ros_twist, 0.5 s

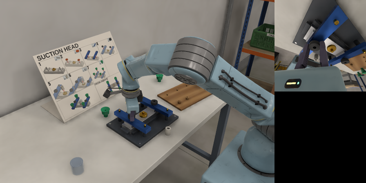R 519 198 938, 0 0 -100, 76 -64 0, 28. Base. Camera -39 772 1535, 57 -63 -53, -74 -67 0

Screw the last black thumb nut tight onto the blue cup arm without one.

twist: {linear: {x: -0.027, y: -0.007, z: 0.002}, angular: {x: 0.00, y: 0.00, z: -2.24}}
gripper: {position: 0.021}
cmd_vel: {linear: {x: 0.000, y: 0.000}, angular: {z: 0.000}}
